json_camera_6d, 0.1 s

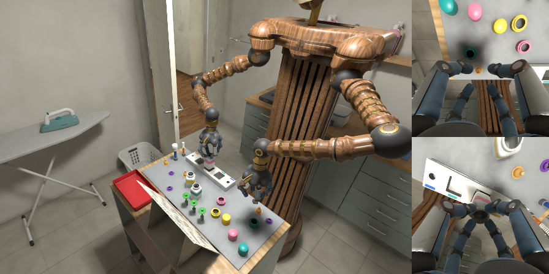R 24 106 1418, -3 82 57, -40 -53 74, 34, tips 0 -26 178, 28 0 178, 0 27 178, -27 0 178. L 232 278 1121, -2 82 57, -100 -4 3, 50, tips 0 35 179, 35 0 179, 0 -35 179, -35 0 179. Base. Camera 1058, 2 -82 -57
{"right": {"position": [0.024, 0.106, 1.418], "rotation": [-0.914, 0.211, -0.346, -0.404, -0.533, 0.743], "gripper": 0.034, "thumb": [0.000, -0.026, 0.178], "index": [0.028, 0.000, 0.178], "middle": [0.000, 0.027, 0.178], "ring": [-0.027, 0.000, 0.178]}, "left": {"position": [0.232, 0.278, 1.121], "rotation": [-0.046, 0.568, -0.822, -0.999, -0.044, 0.026], "gripper": 0.050, "thumb": [0.000, 0.035, 0.179], "index": [0.035, 0.000, 0.179], "middle": [0.000, -0.035, 0.179], "ring": [-0.035, 0.000, 0.179]}, "base": [0.000, 0.000, 0.000]}

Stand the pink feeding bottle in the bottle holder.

{"right": {"position": [0.026, 0.109, 1.421], "rotation": [-0.913, 0.219, -0.344, -0.407, -0.530, 0.744], "gripper": 0.019, "thumb": [0.000, -0.016, 0.172], "index": [0.011, 0.000, 0.170], "middle": [0.000, 0.011, 0.170], "ring": [-0.011, 0.000, 0.170]}, "left": {"position": [0.231, 0.278, 1.121], "rotation": [-0.046, 0.567, -0.822, -0.999, -0.044, 0.026], "gripper": 0.050, "thumb": [0.000, 0.035, 0.179], "index": [0.035, 0.000, 0.179], "middle": [0.000, -0.035, 0.179], "ring": [-0.035, 0.000, 0.179]}, "base": [0.000, 0.000, 0.000]}
